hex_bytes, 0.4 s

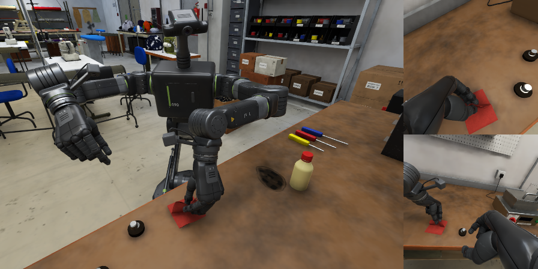R -229 288 405, 44 89 6, 32 -10 -94, 17, tips 15 24 125, 15 70 126, 6 44 74, -10 40 66, -22 40 59. L -30 422 366, -42 90 15, -46 -35 82, 0, tips 14 -38 125, 25 -48 125, 7 -50 127, -10 -42 58, -22 -41 53. Camera 451, 0 49 87, 100 -1 0

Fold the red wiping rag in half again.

800800800800800800D1B800800800800800800800800800800800800800800800800800800800800800FFF800800800800800800800800800800800800800800800
